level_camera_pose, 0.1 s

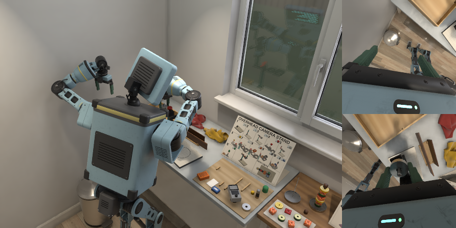R -50 1079 1740, 1 100 1, 92 -1 40, 46. L -456 964 1760, -1 100 1, 88 1 -47, 110. Base. Camera 1370, 0 55 83, 100 0 0
R488770685501600501592499540046 L386741690499600501588501453110 B500500500

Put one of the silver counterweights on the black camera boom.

R488771685501600501592499540036
